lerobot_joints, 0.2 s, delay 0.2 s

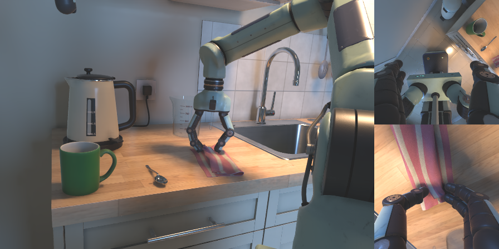R joints -85 -30 -115 96 -70 77 -51, 388 -667 26, 0 0 -100, 97 23 0, 36, tips 0 -30 176, 15 28 178, -15 29 178. L joints -47 25 -1 73 -53 118 96, 448 -42 356, 0 0 -100, 0 -100 0, 152, tips 0 92 177, 15 -91 178, -15 -91 178. Torso joints 485. Camera 160 179 290, 33 -92 -23, -93 -35 6
{"right_j1.pos": -85.3, "right_j2.pos": -29.8, "right_j3.pos": -115.1, "right_j4.pos": 96.2, "right_j5.pos": -70.0, "right_j6.pos": 77.1, "right_j7.pos": -51.3, "right_grip.pos": 23, "right_thumb_x.pos": 0.0, "right_thumb_y.pos": -29.6, "right_thumb_z.pos": 176.3, "right_index_x.pos": 15.2, "right_index_y.pos": 28.3, "right_index_z.pos": 177.9, "right_middle_x.pos": -15.2, "right_middle_y.pos": 28.7, "right_middle_z.pos": 177.8, "left_j1.pos": -47.1, "left_j2.pos": 25.2, "left_j3.pos": -1.3, "left_j4.pos": 73.3, "left_j5.pos": -53.2, "left_j6.pos": 118.2, "left_j7.pos": 96.2, "left_grip.pos": 100, "left_thumb_x.pos": 0.0, "left_thumb_y.pos": 92.1, "left_thumb_z.pos": 176.6, "left_index_x.pos": 15.2, "left_index_y.pos": -90.6, "left_index_z.pos": 178.0, "left_middle_x.pos": -15.2, "left_middle_y.pos": -90.6, "left_middle_z.pos": 178.0, "t1.pos": 485.1}

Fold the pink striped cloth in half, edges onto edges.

{"right_j1.pos": -86.5, "right_j2.pos": -30.2, "right_j3.pos": -115.5, "right_j4.pos": 95.7, "right_j5.pos": -70.5, "right_j6.pos": 77.5, "right_j7.pos": -50.8, "right_grip.pos": 16, "right_thumb_x.pos": 0.0, "right_thumb_y.pos": -23.4, "right_thumb_z.pos": 176.2, "right_index_x.pos": 15.2, "right_index_y.pos": 21.7, "right_index_z.pos": 177.8, "right_middle_x.pos": -15.2, "right_middle_y.pos": 22.5, "right_middle_z.pos": 177.7, "left_j1.pos": -47.1, "left_j2.pos": 25.2, "left_j3.pos": -1.3, "left_j4.pos": 73.3, "left_j5.pos": -53.2, "left_j6.pos": 118.2, "left_j7.pos": 96.2, "left_grip.pos": 100, "left_thumb_x.pos": 0.0, "left_thumb_y.pos": 92.1, "left_thumb_z.pos": 176.5, "left_index_x.pos": 15.2, "left_index_y.pos": -90.6, "left_index_z.pos": 178.0, "left_middle_x.pos": -15.2, "left_middle_y.pos": -90.6, "left_middle_z.pos": 178.0, "t1.pos": 485.1}
